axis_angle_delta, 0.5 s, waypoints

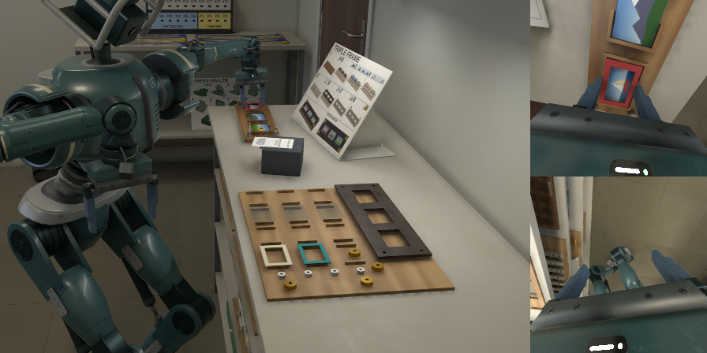R 320 -273 939, 0 0 -100, -44 -90 0, 110. L -56 810 841, 7 4 -100, -78 -62 -8, 56. Base. Camera 1120 -1107 1513, -46 80 -39, 86 51 3

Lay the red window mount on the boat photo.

right position: 0.0 0.0 0.0
left position: 0.1 -0.1 -0.6; rotation: -0.51 0.86 -0.02 4.3; gripper: 4.7
base: 0.0 0.0 0.0
